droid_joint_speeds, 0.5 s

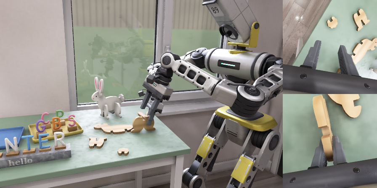R joints 50 59 -71 128 47 -86 -101, 380 -230 809, 30 -7 -95, -22 -98 1, 12. L joints 76 10 -65 86 -119 91 79, 514 -40 965, 31 -23 -92, 15 -95 28, 36. Torso joints 370. Base. Camera 967 653 1267, -50 -82 -28, -86 52 2

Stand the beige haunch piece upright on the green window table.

[-0.01, 0.00, -0.01, -0.01, -0.01, 0.01, 0.00, 0.75, 0.00, 0.00, 0.00, 0.00, 0.00, 0.00, 0.00, 0.67, 0.000, 0.000, 0.000, 0.000]
